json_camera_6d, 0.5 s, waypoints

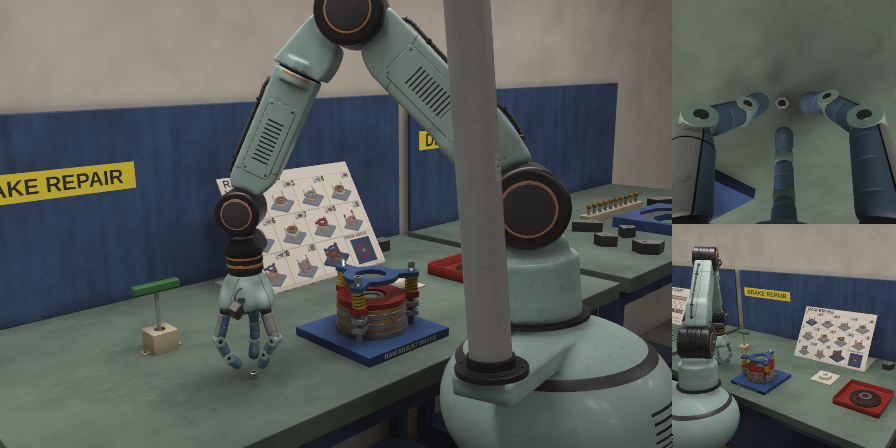R -142 223 1118, 3 98 22, -84 -9 54, 32, tips 0 -24 147, 21 12 146, -21 12 146. Base. Camera 491, -3 -98 -21
{"arm": {"position": [-0.142, 0.223, 1.118], "rotation": [-0.547, 0.200, -0.813, -0.837, -0.091, 0.540], "gripper": 0.032, "thumb": [0.000, -0.024, 0.147], "index": [0.021, 0.012, 0.146], "middle": [-0.021, 0.012, 0.146]}, "base": [0.000, 0.000, 0.000]}

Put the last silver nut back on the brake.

{"arm": {"position": [-0.140, 0.248, 1.125], "rotation": [-0.581, 0.196, -0.790, -0.813, -0.098, 0.574], "gripper": 0.032, "thumb": [0.000, -0.024, 0.147], "index": [0.022, 0.012, 0.146], "middle": [-0.020, 0.012, 0.146]}, "base": [0.000, 0.000, 0.000]}
